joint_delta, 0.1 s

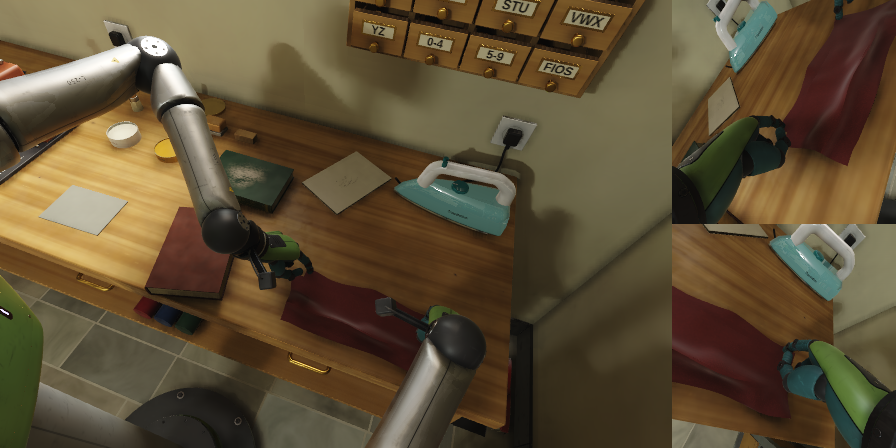R joints 64 17 -63 60 62 -65 -6, 680 -67 36, -11 -11 -99, 73 66 -16, 0, tips 33 78 94, 29 110 121, 5 40 64, -10 38 59, -22 38 55. L joints 84 43 -113 120 42 -76 108, 460 157 18, -13 -5 -99, -94 -30 13, 0, tips 33 -78 94, 29 -111 121, 6 -40 64, -10 -38 58, -22 -38 54. Camera 416 -225 696, 23 57 -79, 95 -31 6

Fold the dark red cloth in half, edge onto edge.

R495498499494498506496500t500500500i500500501m500499501r500500500l500500500 L499499500492514506490500t500500501i500500500m500500500r500499500l501500500
